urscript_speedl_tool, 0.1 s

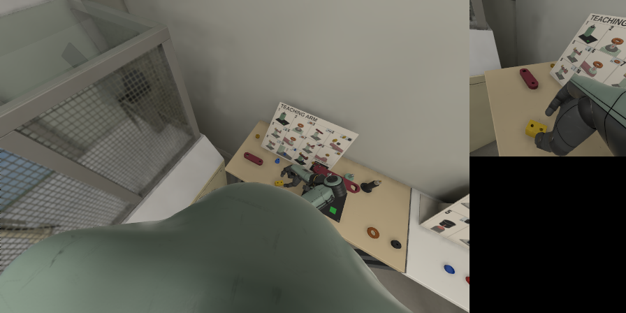R 274 809 317, -42 91 -6, -14 0 99, 23, tips 19 27 149, 20 85 150, 8 53 90, -13 48 80. Base. Head 16 60. Camera 873, 0 87 50, 100 0 0

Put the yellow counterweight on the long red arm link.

speedl(in_tool([-0.010, -0.004, 0.108, -0.03, 0.00, 0.07]), a=5)
rq_move(205)
set_thumb([0.000, 0.000, 0.000])
set_index([0.000, 0.000, 0.000])
set_middle([0.000, 0.000, 0.000])
set_ring([0.000, 0.000, 0.000])
set_base([0.000, 0.000, 0.00])
set_head([0.00, 0.00])
